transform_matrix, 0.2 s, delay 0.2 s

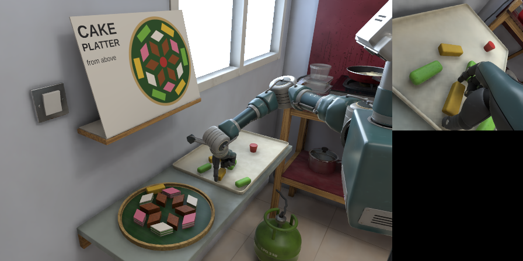R 487 -298 25, 0 0 -100, -6 -100 0, 50, tips 15 2 125, 15 92 125, 6 44 74, -10 40 66, -21 39 60. Base. Camera 238 673 666, 31 -85 -42, -94 -34 1
matrix: 0.998 -0.060 0.000 0.487 -0.060 -0.998 -0.003 -0.298 0.000 0.003 -1.000 0.025; gripper: 0.050; thumb: 0.015 0.002 0.125; index: 0.015 0.092 0.125; middle: 0.006 0.044 0.074; ring: -0.010 0.040 0.066; little: -0.021 0.039 0.060
base: 0.000 0.000 0.000

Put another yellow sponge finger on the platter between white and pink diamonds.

matrix: 0.998 -0.059 0.000 0.486 -0.059 -0.998 -0.003 -0.298 0.000 0.003 -1.000 0.024; gripper: 0.045; thumb: 0.015 0.006 0.125; index: 0.015 0.088 0.125
